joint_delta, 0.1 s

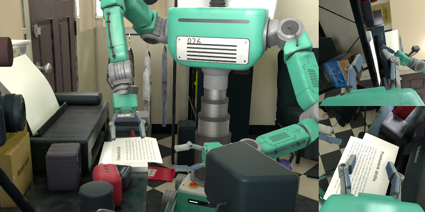R joints 121 4 19 96 -16 7 -19, 631 -115 69, 51 36 -78, 58 -81 0, 76. L joints 34 25 125 79 -28 -19 -21, 610 38 13, 53 -85 0, 0 0 100, 50. Torso joints 230. Base. Camera 1575 359 448, -90 -36 -26, -37 93 1

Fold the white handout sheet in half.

R500500500499500499500500 L544463477434503461509500 B500500500
